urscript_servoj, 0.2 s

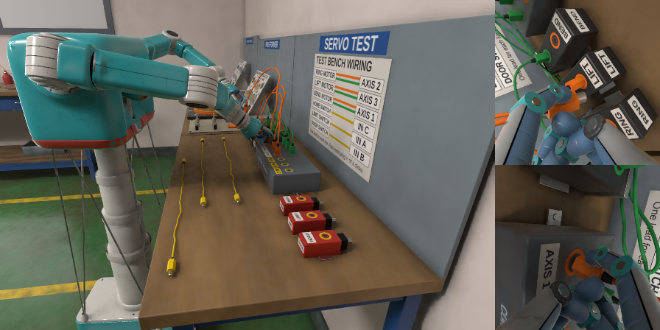R joints 83 8 -94 72 31 -53 135, 562 105 909, 70 28 -65, 69 -51 52, 0, tips 0 26 78, 19 0 126, 0 20 126, 16 0 91. L joints 67 95 -88 117 92 -17 38, 472 353 982, 56 -44 -71, -82 -19 -53, 0, tips 0 -26 79, 17 0 126, 0 -19 126, 15 0 92. Torso joints 487. Base. Camera 426 -950 1256, 5 92 -39, 100 -5 0
servoj([1.4489, 0.1424, -1.6345, 1.2629, 0.5479, -0.9322, 2.3506]) # right
rq_move(255) # right
set_thumb([0.000, 0.026, 0.078]) # right
set_index([0.019, 0.000, 0.126]) # right
set_middle([0.000, 0.020, 0.126]) # right
set_ring([0.016, 0.000, 0.091]) # right
servoj([1.1665, 1.6539, -1.5428, 2.0482, 1.6100, -0.2992, 0.6551]) # left
rq_move(255) # left
set_thumb([0.000, -0.026, 0.079]) # left
set_index([0.017, 0.000, 0.126]) # left
set_middle([0.000, -0.019, 0.126]) # left
set_ring([0.015, 0.000, 0.092]) # left
set_torso([0.487])
set_base([0.000, 0.000, 0.0000])

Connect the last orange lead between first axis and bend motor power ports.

servoj([1.4467, 0.1404, -1.6360, 1.2587, 0.5522, -0.9292, 2.3476]) # right
set_thumb([0.000, 0.023, 0.084]) # right
set_index([0.026, 0.000, 0.126]) # right
set_middle([0.000, 0.029, 0.126]) # right
set_ring([0.020, 0.000, 0.081]) # right
set_thumb([0.000, -0.023, 0.085]) # left
set_index([0.003, 0.000, 0.120]) # left
set_middle([0.000, -0.005, 0.120]) # left
set_ring([0.018, 0.000, 0.084]) # left
